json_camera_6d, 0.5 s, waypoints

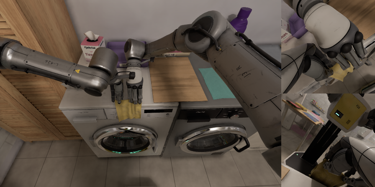R -13 30 617, 0 87 49, 0 49 -87, 0, tips 18 47 132, 25 60 135, 7 60 135, -11 56 132. L -97 30 616, 0 87 49, 1 49 -87, 0, tips 18 -45 134, 25 -60 136, 7 -59 135, -11 -53 132. Base. Head 0 49. Camera 549, 0 -66 -76
{"right": {"position": [-0.013, 0.030, 0.617], "rotation": [1.000, -0.005, 0.001, 0.003, 0.491, -0.871], "gripper": 0.000, "thumb": [0.018, 0.047, 0.132], "index": [0.025, 0.060, 0.135], "middle": [0.007, 0.060, 0.135], "ring": [-0.011, 0.056, 0.132]}, "left": {"position": [-0.097, 0.030, 0.616], "rotation": [1.000, -0.002, 0.005, 0.005, 0.491, -0.871], "gripper": 0.000, "thumb": [0.018, -0.045, 0.134], "index": [0.025, -0.060, 0.136], "middle": [0.007, -0.059, 0.135], "ring": [-0.011, -0.053, 0.132]}, "base": [0.000, 0.000, 0.000], "head": [0.000, 0.851]}

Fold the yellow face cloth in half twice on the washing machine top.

{"right": {"position": [-0.013, 0.028, 0.629], "rotation": [1.000, -0.005, 0.000, 0.002, 0.487, -0.874], "gripper": 0.000, "thumb": [0.019, 0.061, 0.127], "index": [0.023, 0.050, 0.131], "middle": [0.006, 0.055, 0.133], "ring": [-0.011, 0.056, 0.131]}, "left": {"position": [-0.097, 0.028, 0.629], "rotation": [1.000, -0.002, 0.005, 0.006, 0.487, -0.873], "gripper": 0.000, "thumb": [0.020, -0.062, 0.126], "index": [0.022, -0.047, 0.131], "middle": [0.006, -0.053, 0.132], "ring": [-0.011, -0.053, 0.132]}, "base": [0.000, 0.000, 0.000], "head": [0.001, 0.852]}
